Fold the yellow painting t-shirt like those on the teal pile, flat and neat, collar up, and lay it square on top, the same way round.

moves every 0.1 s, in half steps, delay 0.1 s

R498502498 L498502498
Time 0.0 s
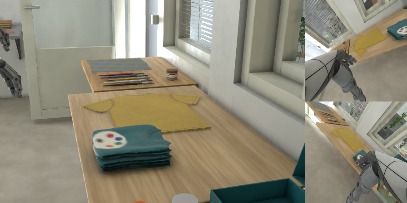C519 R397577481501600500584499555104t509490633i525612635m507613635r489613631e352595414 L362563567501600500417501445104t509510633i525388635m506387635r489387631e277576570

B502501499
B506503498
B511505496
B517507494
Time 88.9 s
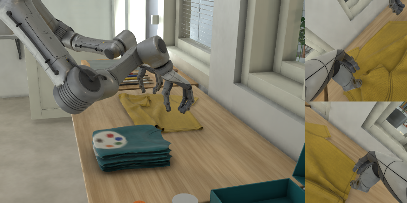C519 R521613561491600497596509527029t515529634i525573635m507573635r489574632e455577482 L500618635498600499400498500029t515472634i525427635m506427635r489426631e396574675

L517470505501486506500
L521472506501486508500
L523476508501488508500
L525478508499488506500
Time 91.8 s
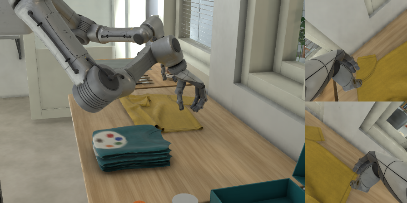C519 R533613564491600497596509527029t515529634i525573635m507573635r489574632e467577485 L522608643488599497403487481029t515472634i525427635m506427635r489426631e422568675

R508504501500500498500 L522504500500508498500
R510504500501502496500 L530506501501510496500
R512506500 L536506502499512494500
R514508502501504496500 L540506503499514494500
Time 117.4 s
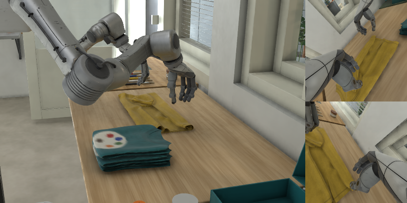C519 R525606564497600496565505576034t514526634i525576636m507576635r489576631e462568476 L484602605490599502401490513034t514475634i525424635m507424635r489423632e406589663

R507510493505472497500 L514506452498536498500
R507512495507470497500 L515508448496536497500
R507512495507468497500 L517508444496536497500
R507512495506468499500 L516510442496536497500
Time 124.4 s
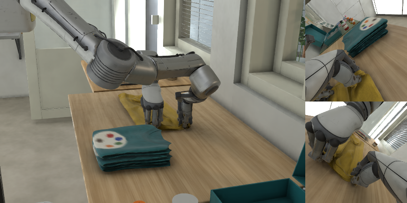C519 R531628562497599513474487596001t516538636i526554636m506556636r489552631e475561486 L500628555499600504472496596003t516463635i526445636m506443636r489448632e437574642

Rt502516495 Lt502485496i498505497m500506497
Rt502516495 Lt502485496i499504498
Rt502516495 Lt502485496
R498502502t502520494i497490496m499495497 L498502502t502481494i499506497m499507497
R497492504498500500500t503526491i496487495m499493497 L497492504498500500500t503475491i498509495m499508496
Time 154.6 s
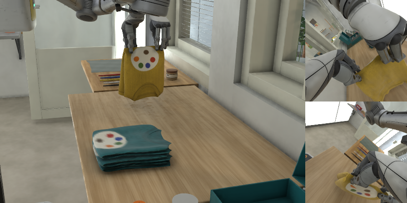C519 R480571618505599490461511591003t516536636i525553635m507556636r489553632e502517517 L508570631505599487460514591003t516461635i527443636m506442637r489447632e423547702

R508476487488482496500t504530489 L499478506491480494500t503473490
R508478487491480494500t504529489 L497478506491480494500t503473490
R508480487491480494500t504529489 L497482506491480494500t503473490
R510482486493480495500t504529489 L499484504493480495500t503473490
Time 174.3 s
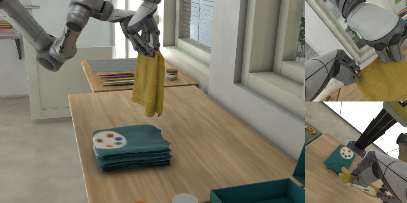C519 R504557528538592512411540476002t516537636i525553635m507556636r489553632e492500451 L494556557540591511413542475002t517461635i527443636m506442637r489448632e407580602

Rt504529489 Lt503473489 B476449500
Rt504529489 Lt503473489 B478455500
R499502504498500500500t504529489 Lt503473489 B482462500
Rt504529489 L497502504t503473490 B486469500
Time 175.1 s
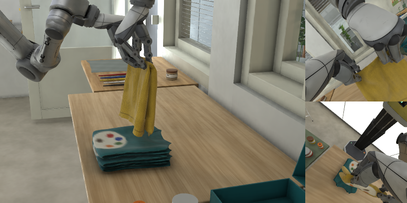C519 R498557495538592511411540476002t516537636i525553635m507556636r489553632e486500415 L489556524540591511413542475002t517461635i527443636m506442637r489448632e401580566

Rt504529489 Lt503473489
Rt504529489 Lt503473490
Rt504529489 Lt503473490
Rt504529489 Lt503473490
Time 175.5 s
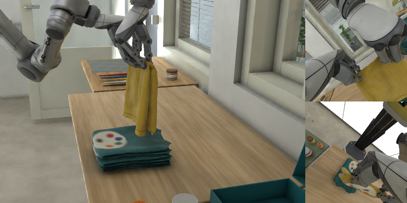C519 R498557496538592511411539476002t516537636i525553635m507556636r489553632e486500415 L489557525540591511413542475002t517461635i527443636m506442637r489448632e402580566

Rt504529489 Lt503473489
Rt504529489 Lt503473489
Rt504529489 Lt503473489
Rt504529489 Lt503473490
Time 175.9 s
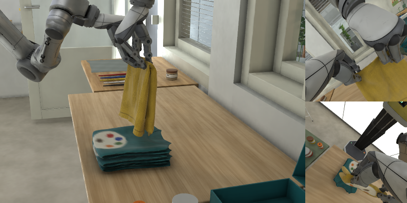C519 R498557496538592511411540476002t516537636i525553635m507556636r489553632e486500415 L489557525540591511413542475002t517461635i527443636m506442637r489448632e402580566

Rt504529489 L496502497t503473490
Rt504529489 Lt503473490
Rt504529489 L498502500t503473489
Rt504529489 Lt503473489
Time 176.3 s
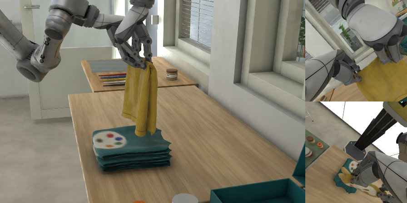C519 R498557496538592511411540476002t516537636i525553635m507556636r489553632e486500415 L488557524540591511413542475002t517461635i527443636m506442637r489448632e402580566

Rt504529489 Lt503473489
Rt504529489 Lt503473490
Rt504529489 Lt503473490
Rt504529489 Lt503473490
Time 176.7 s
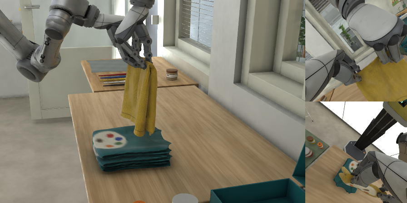C519 R498557496538592511411540476002t516537636i525553635m507556636r489553632e486500415 L489557525540591511413542475002t517461635i527443636m506442637r489448632e401580566

Rt504529489 Lt503473489
Rt504529489 Lt503473489
Rt504529489 Lt503473489
Rt504529489 Lt503473490
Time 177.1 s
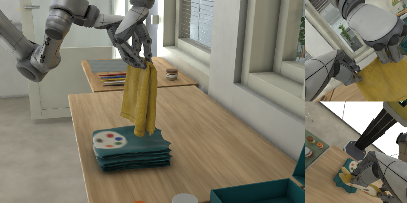C519 R498557496538592511411540476002t516537636i525553635m507556636r489553632e486500415 L488557525540591511413542475002t517461635i527443636m506442637r489448632e401580566

Rt504529489 Lt503473490
Rt504529489 Lt503473490
Rt504529489 Lt503473489
Rt504529489 Lt503473489
Rt504529489 Lt503473489
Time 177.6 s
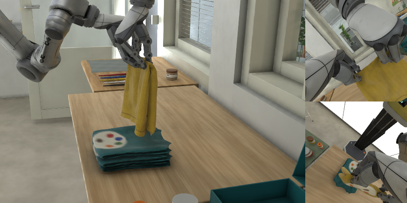C519 R498557496538592511411540476002t516537636i525553635m507556636r489553632e486500415 L488557525540591511413542475002t517461635i527443636m506442637r489448632e401580566

Rt504529489 Lt503473490
Rt504529489 Lt503473490
Rt504529489 Lt503473490
Rt504529489 Lt503473489
Rt504529489 Lt503473489
Rt504529489 Lt503473489
Rt504529489 Lt503473490
Rt504529489 Lt503473490
Rt504529489 Lt503473490
Rt504529489 Lt503473489
Rt504529489 Lt503473489
Rt504529489 Lt503473489
Rt504529489 Lt503473490
Rt504529489 Lt503473490
Rt504529489 Lt503473490
Rt504529489 Lt503473489
Rt504529489 Lt503473489
Rt504529489 Lt503473489
Rt504529489 Lt503473490
Rt504529489 Lt503473490
Rt504529489 Lt503473490
Rt504529489 Lt503473489
Rt504529489 Lt503473489
Rt504529489 Lt503473489
Rt504529489 Lt503473490
Rt504529489 Lt503473490
Rt504529489 Lt503473490
Rt504529489 Lt503473489
Rt504529489 Lt503473489
Rt504529489 Lt503473489
Rt504529489 Lt503473490
Rt504529489 Lt503473490
Rt504529489 Lt503473490
Rt504529489 Lt503473489
Rt504529489 Lt503473489
Rt504529489 Lt503473489
Rt504529489 Lt503473490
Rt504529489 Lt503473490
Rt504529489 Lt503473490
Rt504529489 Lt503473489
Rt504529489 Lt503473489
Rt504529489 Lt503473489
Rt504529489 Lt503473490
Rt504529489 Lt503473490
Rt504529489 Lt503473490
Rt504529489 Lt503473489
Rt504529489 L500502500t503473489
R502500500t504529489 L504502501t503473489
R508500503t504529489 L510504504t503473490
R513500504t504529489 L513504506t503473490
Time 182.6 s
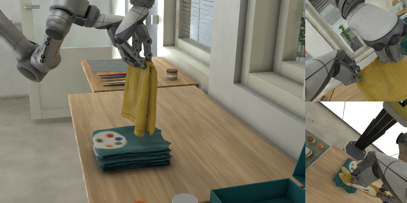C519 R499557496538592511411540476002t516537636i525553635m507556636r489553632e486500415 L489557525540591511413542475002t517461635i527443636m506442637r489448632e402580566

R517502505500500502500t504529489 L517502507500500502500t503473490
R521502506t504529489 L521500508t503473489
R523502506t504529489 L527500508t503473489
R525500506500500500500t504529489 L529504509500500502500t503473489
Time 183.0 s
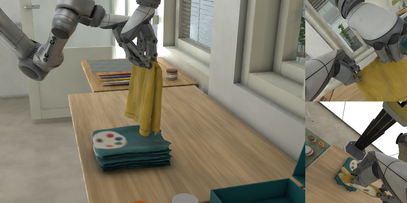C519 R503557497537592511411538476002t516537636i525553635m507556636r489553632e486501418 L494557526539591511412540475002t517461635i527443636m506442637r489448632e404579566

R527500508t504529489 L527504508t503473490
R529502509500500502500t504529489 L527502510t503473490
R529504507500502502500t504529489 L527502510500500500500t503473490
R529504507t504529489 L527504510498502502500t503473489
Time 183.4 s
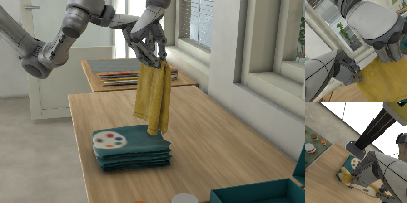C519 R510557499535593510410537476002t516537636i525553635m507556636r489553632e486502422 L500557528538592510411539475002t517461636i527443636m506442637r489448632e407577566

R525504506500500500500t504529489 L527504508t503473489e533470507
R523504506498500502500t504529489 L525502508500500502500t503473489
R521504506t504529489 L523504506t503473489
R519504507500502502500t504529489 L523506506500500502500t503473490
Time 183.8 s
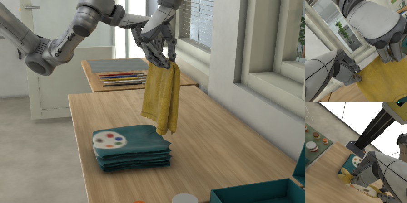C519 R515558500534594509409535476002t516537636i525553635m507556636r489553632e486502426 L505558530536593509410537476002t517461635i527443636m506442637r489448632e409575567

R519506505t504529489 L521508506500502502500t503473490
R517510505t504529489 L519510505t503473489
R516516503500500500500t504529489 L517514507t503473489
R514518502500502502500t504529489 L515516507498500502500t503473489
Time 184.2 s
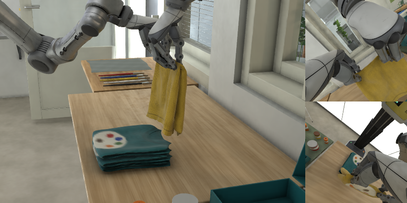C519 R520560502533594509409534477002t516537636i525553635m507557636r489553632e486503431 L511560532535593509410536476002t517461635i527443636m506442637r489448632e411573567

R512518502t504529489 L513518504t503473489
R512516504t504529489 L514518502500502500500t503473489
R510516502500500500500t504529489 L510518502500502500500t503473490
R506516501t504529489 L508516503t503473490
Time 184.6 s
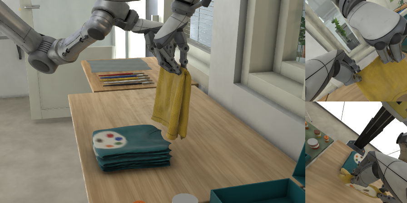C519 R523563503531595508408533478002t516537636i525553635m507557636r489553632e485505433 L514563532534594508409535477002t517461635i527443636m506442637r489448632e411573567

R502514500500502500500t504529489 L506514503500500502500t503473490
R502510500t504529489 L504512501t503473489
R502506498500500500500t504529489 L502508498t503473489
R500504498t504529489 Lt503473489
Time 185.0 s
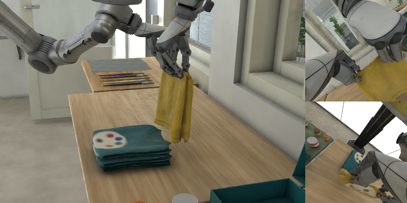C519 R524566503531595508408532478002t516537636i525553635m507557636r489553632e485507435 L516566533532594508408533477002t516461635i527443636m506442637r489448632e411573567

Rt504529489 Lt503473490
Rt504529489 Lt503473490
Rt504529489 Lt503473490
Rt504529489 Lt503473489
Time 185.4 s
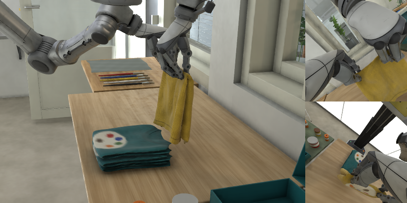C519 R524566503531595508408532478002t516537636i525553635m507557636r489553632e485507435 L516566533532594508409533477002t516461635i527443636m506442637r489448632e411573567

Rt504529489 Lt503473489
Rt504529489 Lt503473489
Rt504529489 Lt503473490
Rt504529489 Lt503473490
Rt504529489 Lt503473490
Rt504529489 Lt503473489
Rt504529489 Lt503473489
Rt504529489 Lt503473489
Rt504529489 Lt503473490
Rt504529489 Lt503473490
Rt504529489 Lt503473490
Rt504529489 Lt503473489
Rt504529489 Lt503473489
Rt504529489 Lt503473489
Rt504529489 Lt503473490
Rt504529489 Lt503473490
Rt504529489 Lt503473490
Rt504529489 Lt503473489
Rt504529489 Lt503473489
Rt504529489 Lt503473489
Rt504529489 Lt503473490
Rt504529489 Lt503473490
Rt504529489 Lt503473490
Rt504529489 Lt503473489
Rt504529489 Lt503473489
Rt504529489 Lt503473489
Rt504529489 Lt503473490
Rt504529489 Lt503473490
Rt504529489 Lt503473490
Rt504529489 Lt503473489
Rt504529489 Lt503473489
Rt504529489 Lt503473489
Rt504529489 Lt503473490
Rt504529489 Lt503473490
Rt504529489 Lt503473490
Rt504529489 Lt503473489
Rt504529489 L498502498t503473489
R496506497t504529489 L498506498t503473489
R496510497t504529489 L498510498t503473490
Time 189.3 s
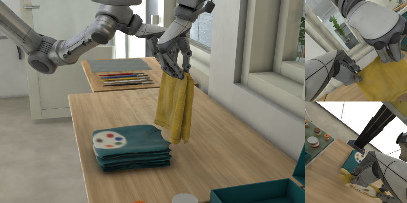C519 R524566503531595508408532478002t516537636i525553635m507557636r489553632e485507435 L516566533532594508409533477002t516461635i527443636m506442637r489448632e411574567

R496512497t504529489 L496512497t503473490
R494512497t504529489e501482506 L494512499t503473490
R492512497t504529489e501482504 L492512499t503473489
R492510497t504529489e502484502 L490512498t503473489
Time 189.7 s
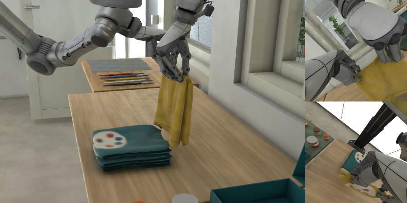C519 R524568503531595508408532478002t516537636i525553635m507557636r489553632e485508435 L515568532533594508409533477002t516461635i527443636m506442637r489448632e410574566

R490508496t504529489 L490510498t503473489
R490506496t504529489 L490508498t503473490
R488506496t504529489 L487506496t503473490
R485506493t504529489 L481504493t503473490
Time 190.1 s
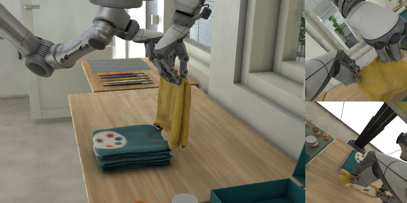C519 R522570503531595508408532478002t516537636i525553635m507557636r489553632e485509433 L513570532533594508409533477002t516461635i527443636m506442637r489448632e408577566

R479502492500498500500t504529489 L477502492500498498500t503473489e508488503
R475502492t504529489 L475504492t503473489
R471502489500500498500t504529489 L473506492t503473489
R471504489500500498500t504529489 L471504489t503473490
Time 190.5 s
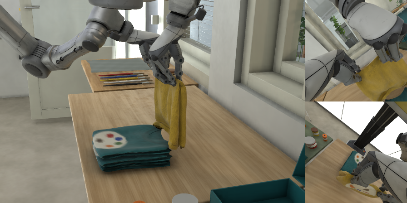C519 R518571502531595508408532477002t516537636i525553635m507557636r489553632e485508430 L509571531533594508409534477002t516461635i527443636m506442637r489448632e405577567

R472506487t504529489 L471504489500498498500t503473490
R472506487500498500500t504529489 L471506491t503473490
R471506491500498498500t504529489 L473506492t503473489
R471506491t504529489 L473508492502500498500t503473489
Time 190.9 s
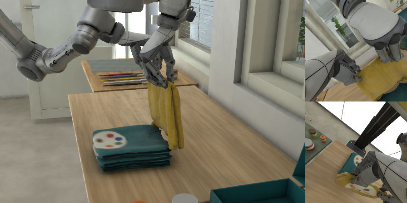C519 R512571499533594509409534477002t516537636i525553635m507557636r489553632e486509424 L502571528534594508410535476002t516461635i527443636m506442637r489448632e400581566

R471508491500500498500t504529489 L471510491t503473489
R471508493t504529489 L471510491500498498500t503473490
R471510491500500498500t504529489 L473510492500498498500t503473490
R473510492t504529489 L475510492501500496500t503473490
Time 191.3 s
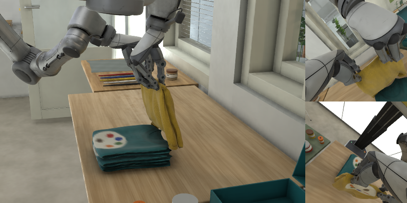C519 R507572498534594509409535477002t516537636i525553635m507557636r489553632e486510421 L497573527536593509410537476002t517461635i527443636m506442637r489448632e397583565

R475512494500498498500t504529489 L477512492t503473489e503498505
R477512494500498498500t504529489 L477512494500498498500t503473489e506496503
R479512492500500498500t504529489 L479512494500498498500t503473489
R481512493503500496500t504529489 L479514492501500496500t503473490
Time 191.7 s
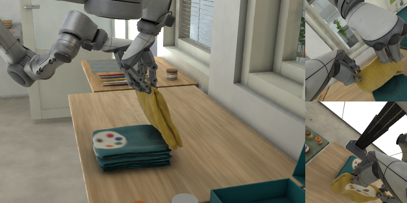C519 R501575496536593510410537476002t516537636i525553635m507557636r489553632e486512417 L491575525538592510411539476002t517461635i527443636m506442637r489448632e392586566

R479514494t504529489 L479516492t503473490
R481516495500500498500t504529489e501484492 L481514495500498498500t503473490
R483516495500500498500t504529489e503480496 L485516495501498496500t503473489
R485516495501500496500t504529489e501486492 L487516496t503473489
